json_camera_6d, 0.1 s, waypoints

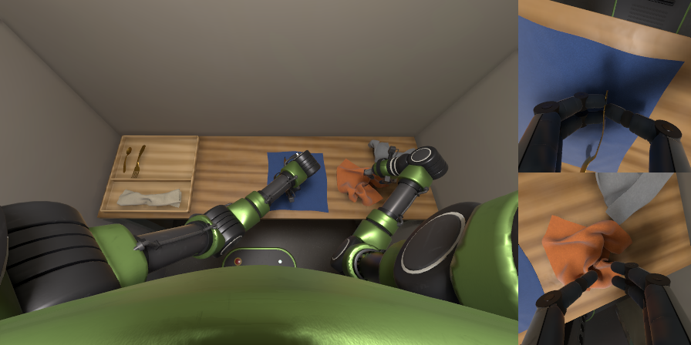R 454 21 855, 21 27 94, 94 19 -27, 18, tips 0 -19 145, 12 17 147, -12 17 147. L 113 78 935, 14 40 91, -98 20 6, 0, tips 0 8 128, 12 -6 130, -12 -6 130. Base. Head 0 66. Camera 916, 0 -41 -91
{"right": {"position": [0.454, 0.021, 0.855], "rotation": [0.251, -0.944, 0.213, 0.944, 0.190, -0.270], "gripper": 0.018, "thumb": [0.000, -0.019, 0.145], "index": [0.012, 0.017, 0.147], "middle": [-0.012, 0.017, 0.147]}, "left": {"position": [0.113, 0.078, 0.935], "rotation": [0.162, 0.895, -0.414, -0.977, 0.204, 0.058], "gripper": 0.000, "thumb": [0.000, 0.008, 0.128], "index": [0.012, -0.006, 0.130], "middle": [-0.012, -0.006, 0.130]}, "base": [0.000, 0.000, 0.000], "head": [0.001, 1.150]}

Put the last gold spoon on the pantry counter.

{"right": {"position": [0.460, 0.020, 0.855], "rotation": [0.250, -0.944, 0.214, 0.944, 0.188, -0.272], "gripper": 0.018, "thumb": [0.000, -0.018, 0.146], "index": [0.012, 0.017, 0.146], "middle": [-0.012, 0.017, 0.147]}, "left": {"position": [0.138, 0.081, 0.937], "rotation": [0.168, 0.895, -0.414, -0.982, 0.188, 0.008], "gripper": 0.000, "thumb": [0.000, -0.001, 0.123], "index": [0.012, 0.001, 0.126], "middle": [-0.012, 0.002, 0.125]}, "base": [0.000, 0.000, 0.000], "head": [0.013, 1.147]}
